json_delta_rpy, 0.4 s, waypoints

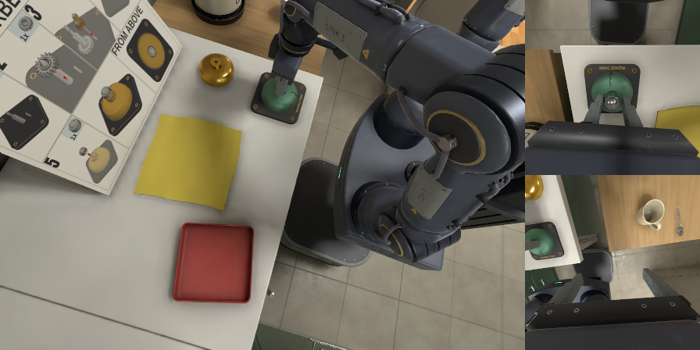R 354 -271 197, 0 0 -100, 0 -100 0, 110. L 415 -24 69, 0 0 -100, 3 100 0, 34. Base. Camera 384 379 598, 0 -31 -95, -93 -34 11

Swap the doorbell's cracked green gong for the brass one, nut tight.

{"right": {"position": {"x": 0.2, "y": 0.4, "z": -0.1}}, "left": {"rotation": {"roll": 0.0, "pitch": 0.1, "yaw": -51.8}}, "base": {"forward": -0.2, "left": 0.0, "turn_left": 0.0}}
